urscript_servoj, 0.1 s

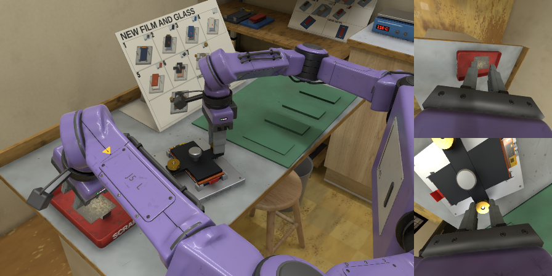R joints 88 33 104 95 -43 -130 -106, 508 -108 60, 0 0 -100, 58 -82 0, 28. L joints 118 43 72 76 -53 -79 -59, 672 236 159, 46 -20 -86, 79 -34 50, 26. Torso joints 678. Base. Camera 287 637 654, 25 -76 -59, -95 -31 0
servoj([1.5398, 0.5770, 1.8230, 1.6590, -0.7507, -2.2774, -1.8529]) # right
rq_move(178) # right
servoj([2.0637, 0.7562, 1.2527, 1.3345, -0.9194, -1.3714, -1.0360]) # left
rq_move(184) # left
set_torso([0.678])
set_base([0.000, 0.000, 0.0000])

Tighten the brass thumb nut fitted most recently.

servoj([1.5599, 0.5811, 1.7979, 1.6582, -0.7517, -2.2509, -1.7663]) # right
rq_move(210) # right
set_base([0.000, 0.000, 0.0001])
